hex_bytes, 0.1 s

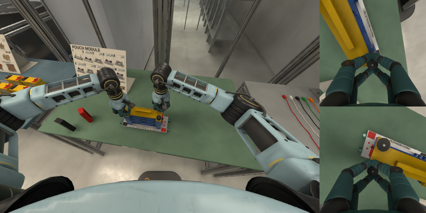R 6 481 335, 0 100 0, -98 0 -20, 0, tips 19 -7 130, 19 3 130, -19 6 132, -19 -4 130. L -185 481 306, 0 100 0, -50 0 -87, 0, tips 19 3 130, 19 -7 132, -19 -4 129, -19 6 131. Base. Head 0 54. Camera 623, 0 81 58, 100 0 0

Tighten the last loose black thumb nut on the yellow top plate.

7FE7FF804802801816FFF8007AD81A80088082D80088782D80078682D8057FC801802800819FFF80086781A80078082D80079382680087A82D800800800800800
